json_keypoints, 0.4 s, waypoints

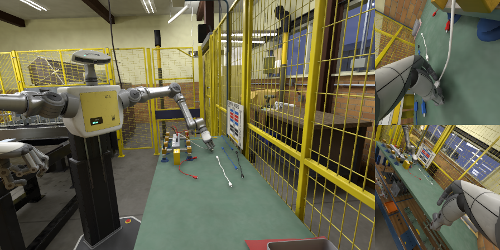R 549 -451 1128, 11 28 -96, 34 89 30, 12, tips 16 31 122, 18 71 124, 7 47 80, -11 43 72. L 480 617 855, 31 27 -91, -67 74 -1, 12, tips 16 -31 122, 18 -70 123, 7 -47 80, -11 -43 71. Base. Camera 1175 -565 1369, -60 77 -22, 80 60 -4
{"right": {"points": [536.0, -484.1, 1242.8, 543.3, -465.4, 1123.4, 554.4, -436.5, 1133.0], "thumb": [16.4, 30.6, 122.2], "index": [17.9, 71.0, 123.7], "middle": [7.1, 47.5, 80.0], "ring": [-10.8, 43.2, 71.5]}, "left": {"points": [443.2, 585.3, 964.3, 469.2, 629.2, 854.5, 490.6, 605.6, 854.8], "thumb": [16.5, -30.7, 121.7], "index": [17.9, -70.3, 122.7], "middle": [6.8, -47.2, 80.1], "ring": [-11.2, -43.1, 71.4]}, "base": [0.0, 0.0, 0.000]}

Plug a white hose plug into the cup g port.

{"right": {"points": [536.5, -483.4, 1242.4, 543.7, -464.9, 1122.9, 554.8, -436.1, 1132.4], "thumb": [16.2, 30.4, 122.2], "index": [17.8, 71.0, 123.7], "middle": [7.1, 47.5, 79.6], "ring": [-11.0, 43.8, 70.9]}, "left": {"points": [443.2, 585.3, 960.4, 470.2, 627.6, 850.5, 488.3, 607.7, 850.6], "thumb": [16.5, -34.7, 121.7], "index": [17.9, -67.8, 123.6], "middle": [6.8, -47.3, 80.3]}, "base": [0.0, 0.0, -0.001]}
